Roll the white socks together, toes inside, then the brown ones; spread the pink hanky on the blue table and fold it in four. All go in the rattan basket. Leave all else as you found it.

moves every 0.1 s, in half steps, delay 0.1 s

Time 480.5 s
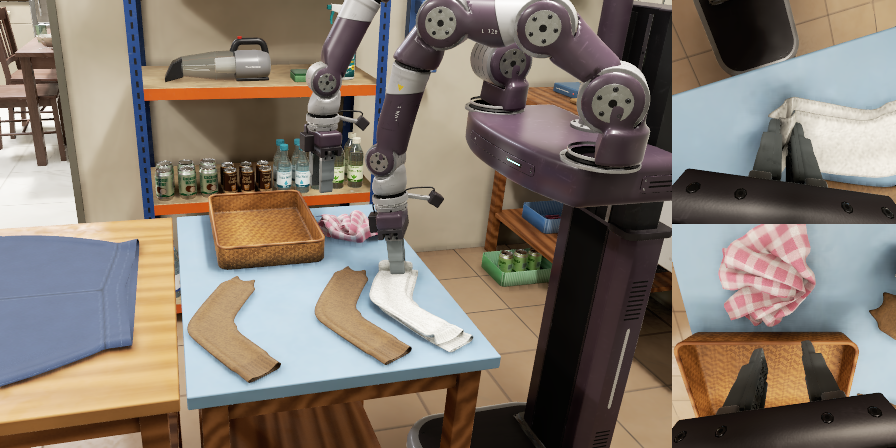C524 R496622573500600500542500409039e533506583 L537650534516598489477493403012e549528531

L504504491499500498494
hold
hold
hold
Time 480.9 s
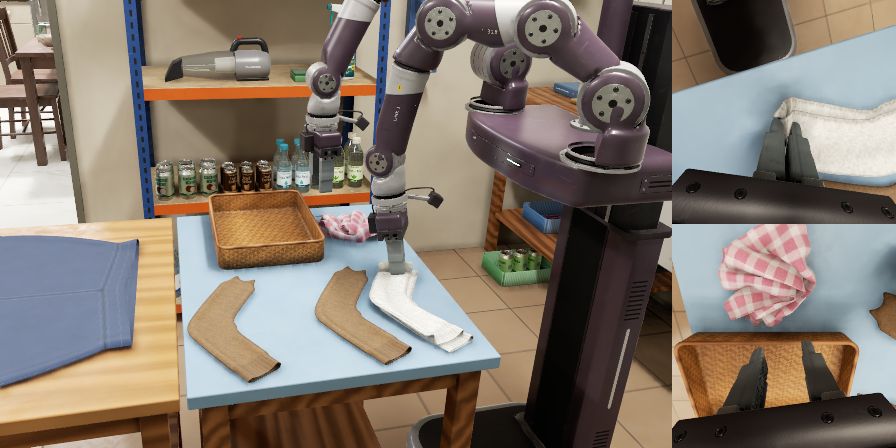C524 R496622573501600500542500409039e533506583 L537650533517598489477493403007e548528531

L503498496502500499500
L503496494504498500500
L502480487515496499500
L501460481528492496500
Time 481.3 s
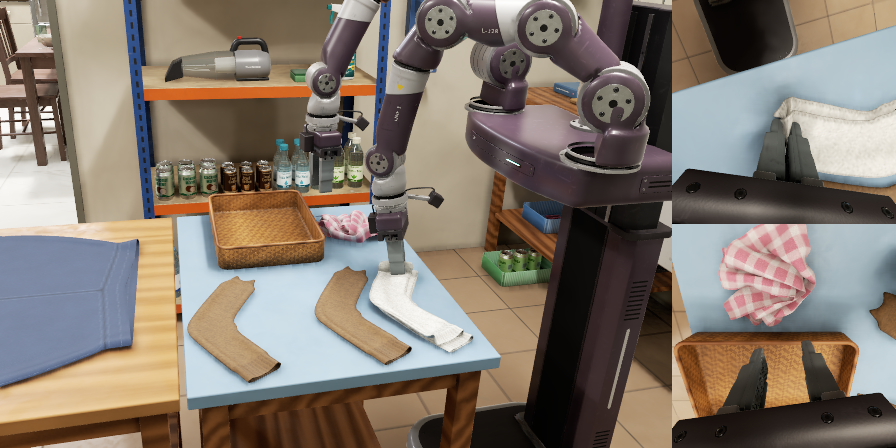C524 R496622573501600500542500409039e533506583 L537649532517598491478495403007e548527530

L499458473545486494500
L498470467557480496500
L495484462561478499500
L494494460562478500500
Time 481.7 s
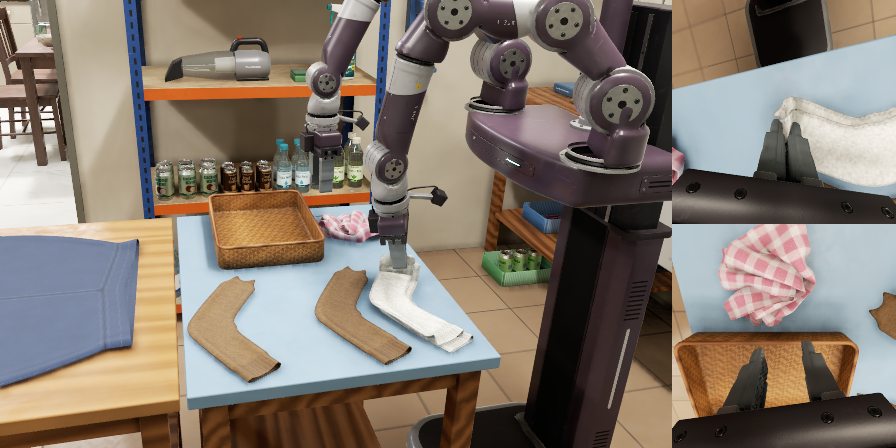C524 R496622573501600500542500409039e533506583 L537642526519595525489527404007e548522513

L493512458560482501500
L493524458554484502507
L496518468538488502500
L499506482519494501515
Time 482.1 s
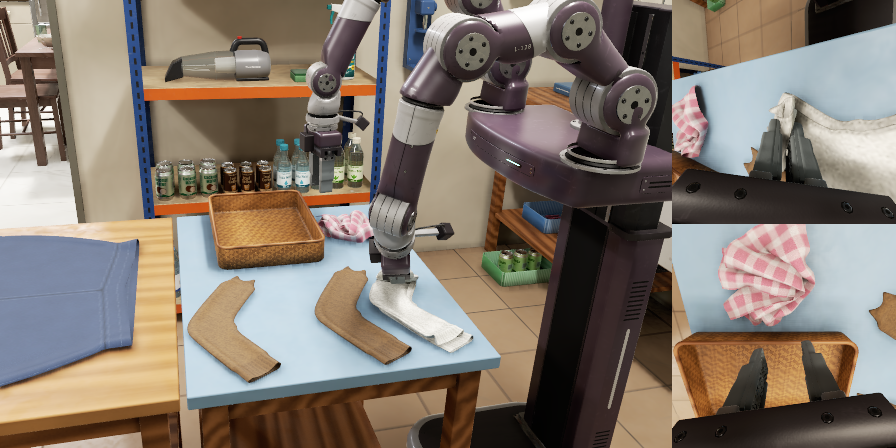C524 R496622573500600500542500409039e533506583 L535645518514577562500563422014e548533489

L501498493505498502500
L501494490
L498484471
L494474455497500499500
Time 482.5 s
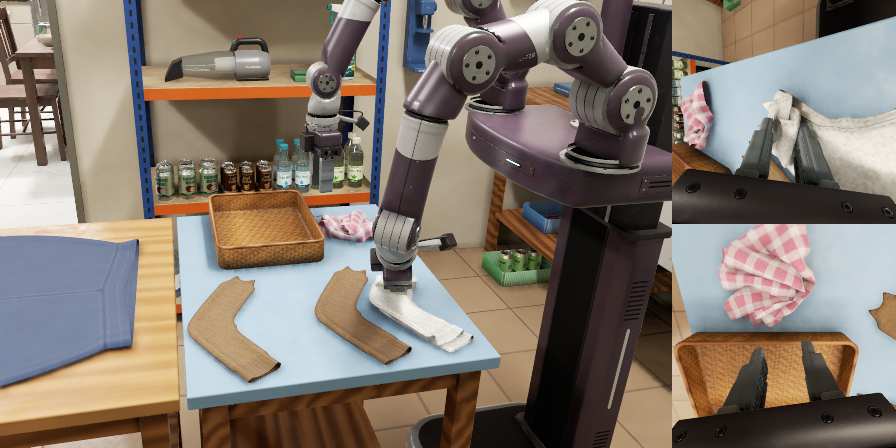C524 R496622573500600500542500409039e533506583 L534644515512574566501566425026e548536483

L496470463484506500500
L499470485465512499500
L502470512446518498500
L506472531433520498511
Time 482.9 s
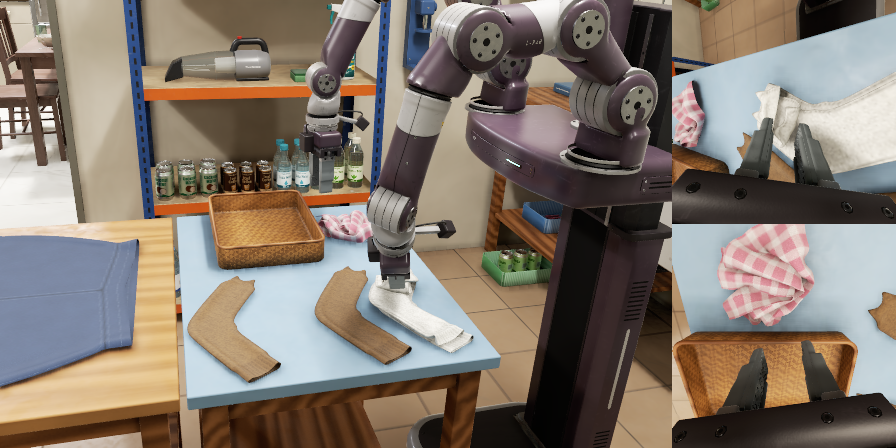C524 R496622572501600500542500409039e533506583 L533639509516584553497554416026e550529483

L505484538427516499500
L502496538425512500520
L500508537427508504500
L499512535430504506500
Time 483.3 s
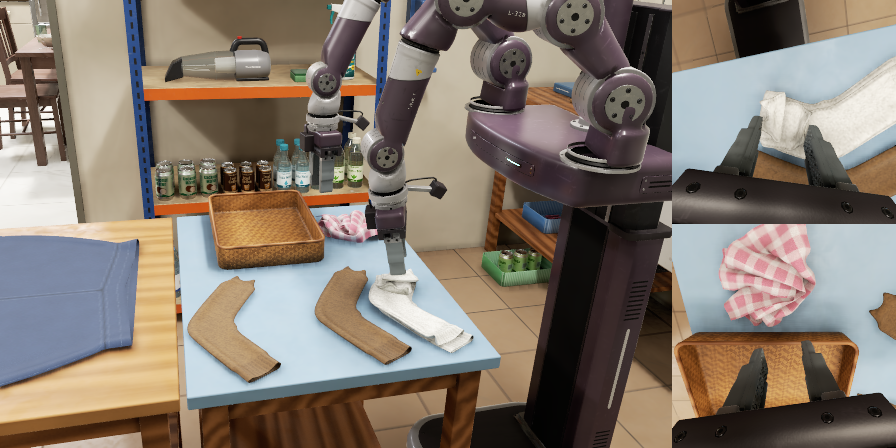C524 R496622573501600500542500409039e533506583 L535637516520598503488505401048e550516508

L498508526451502506500
L498502513472502506500
hold
L502500499496502502503
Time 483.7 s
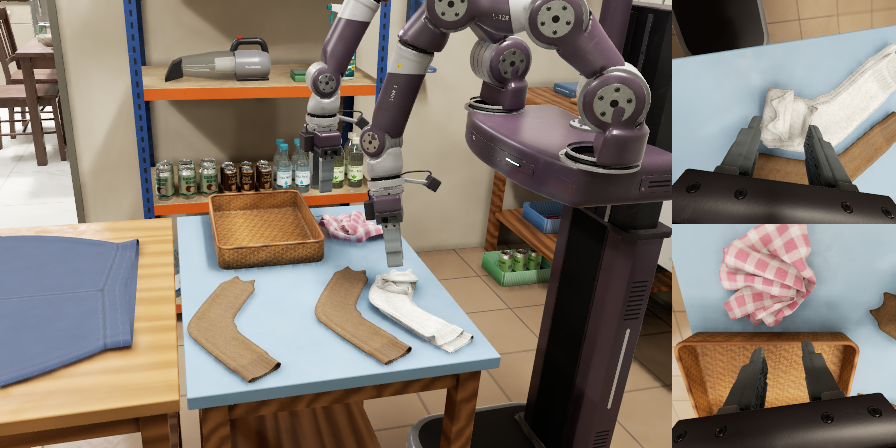C524 R496622573501600500542500409039e533506583 L534638520516595473487475404048e551520526

hold
L503500501500500500500
hold
hold
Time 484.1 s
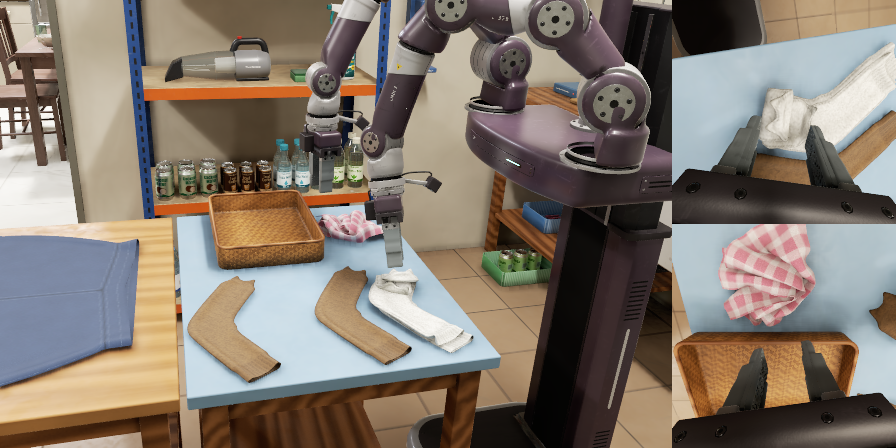C524 R496622573501600500542500409039e533506583 L534639520516595472487474404051e551520527

hold
L502502499
L500510500
L500528500501500497500
L500542500
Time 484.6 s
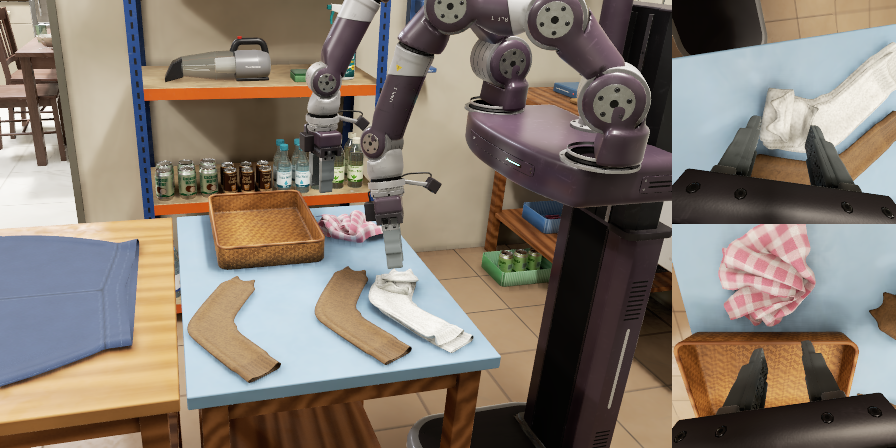C524 R496622573500600500542500409039e533506583 L534640520516595472487474404051e551521527

L500540496500502500500
L500528491501502502489
L500514491
L501506490500500500487
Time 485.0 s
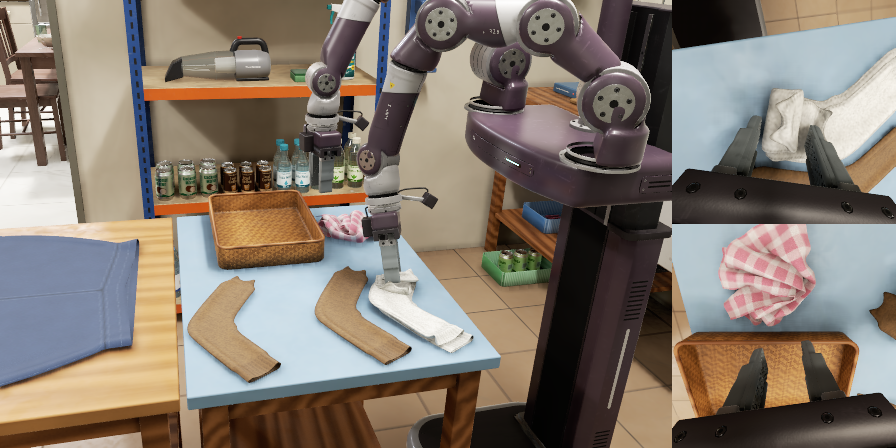C524 R496622573501600500542500409039e533506583 L533647520517595473486475404040e548528527

L501502490
L501500490500500500490
L501500490501500502490
L503500489501500502492
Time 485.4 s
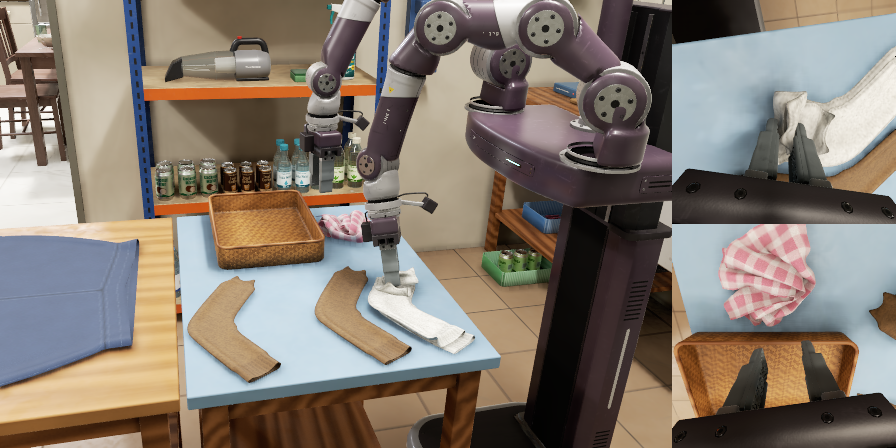C524 R496622573500600500542500409039e533506583 L533648518517595473486475404017e547529526

L503502489500500500492
L501502490
L501500493
hold
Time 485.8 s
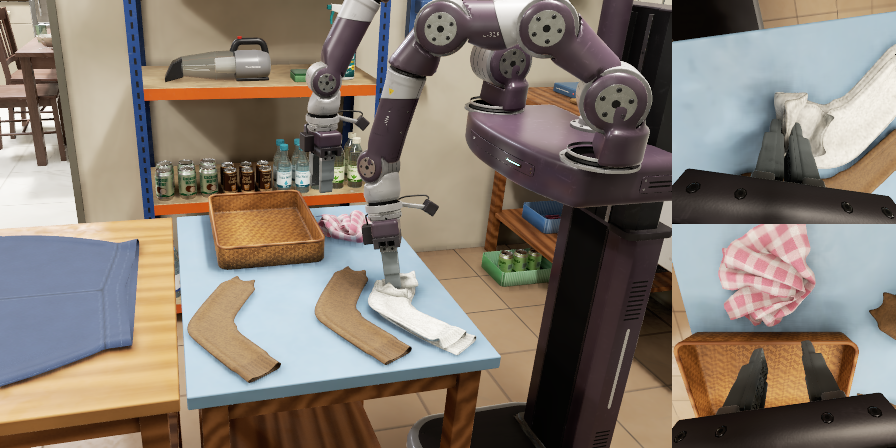C524 R496622573500600500542500409039e533506583 L533649516517595473486475404009e547529524

hold
hold
L502500499
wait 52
L504498498503500501500
L503494496509498500500
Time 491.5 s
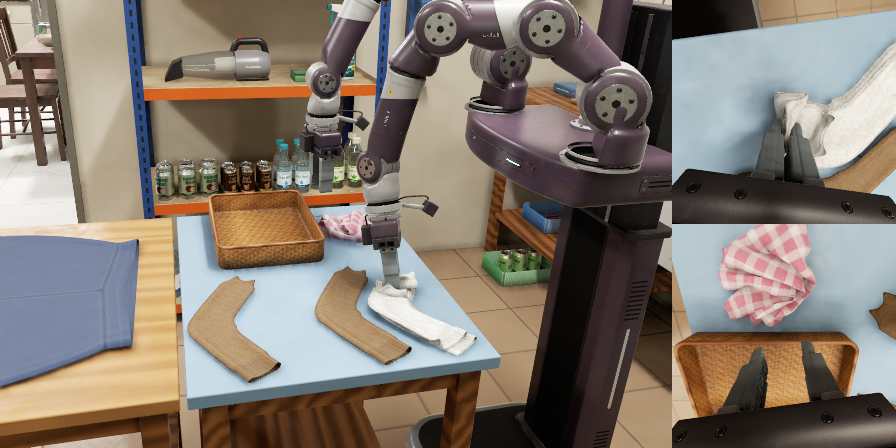C524 R496622573501600500542500409039e533506583 L533649515517595473486475404009e547529524

L503484494527494499500
L504472491546488497500
L505468484556480501500
L502472478556470506500
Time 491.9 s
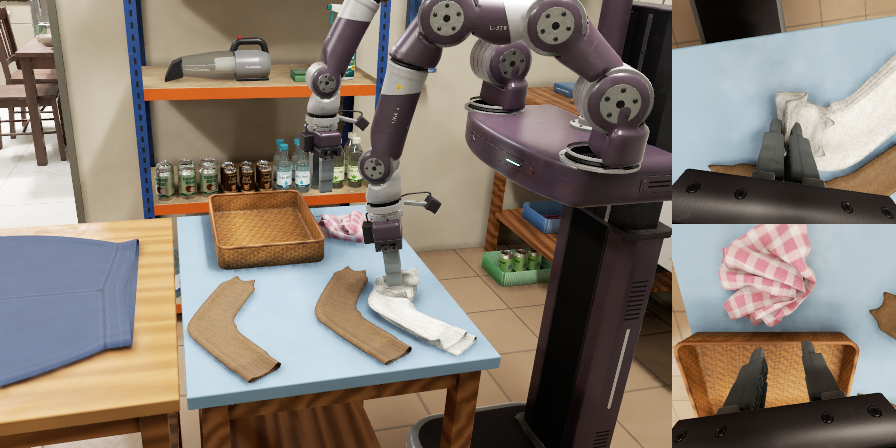C524 R496622573501600500542500409039e533506583 L534645514519598496491497400009e546524516

L500476475552462508500
L499480473551458511500
L500488470552458512500
L501498468550458516497
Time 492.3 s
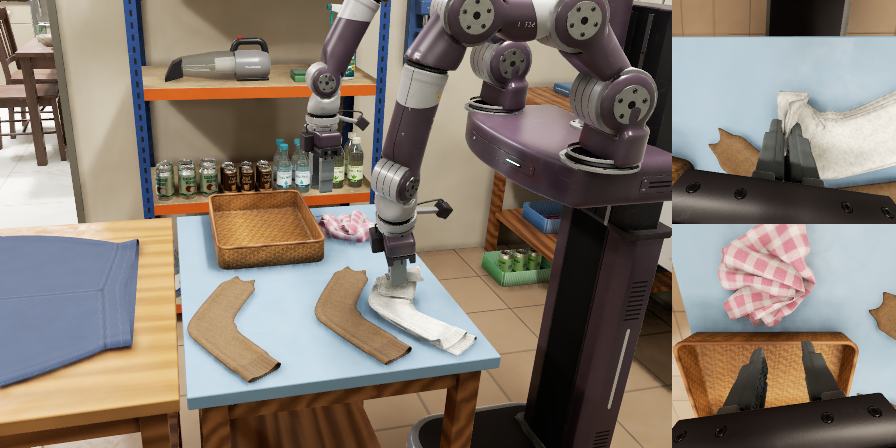C524 R496622573501600500542500409039e533506583 L534641509508593536516534407009e550521495

L500508466546462518500
L500512466540466519510
L501508477526478513500
L503500489512490505514
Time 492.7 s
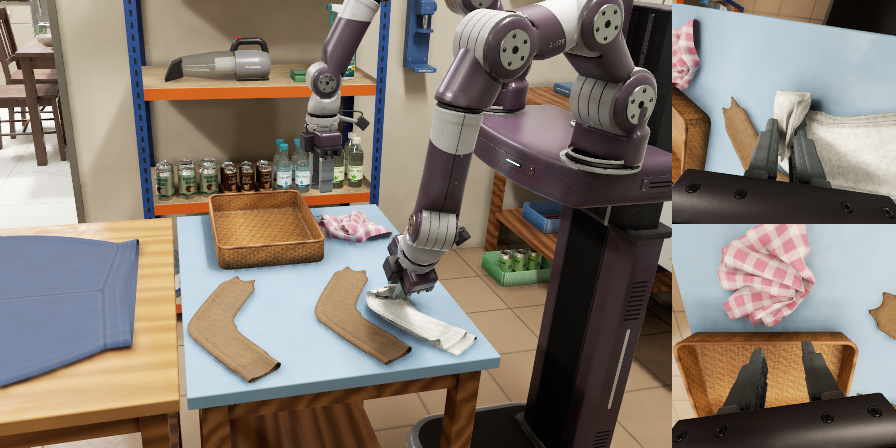C524 R496622573500600500542500409039e533506583 L533643502486577562532563429017e556530475

L504494495
L505488488
L508474473498500501500
L511464462495504498500
